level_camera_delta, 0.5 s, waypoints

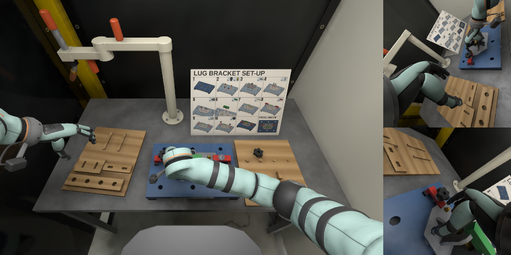R -69 590 300, 0 100 0, -26 0 97, 44, tips 13 1 104, 13 78 106, 5 37 62. L -315 427 266, 1 100 -1, -64 0 -77, 60, tips 13 -3 104, 20 -75 105, 5 -76 105. Base. Head 0 50. Camera 689, 0 78 62, 100 0 0

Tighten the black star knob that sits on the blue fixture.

R463500538500489499484t500509500i500493500m500500499 L499500500500500500501t500500500i500500500m500500500 B500500500
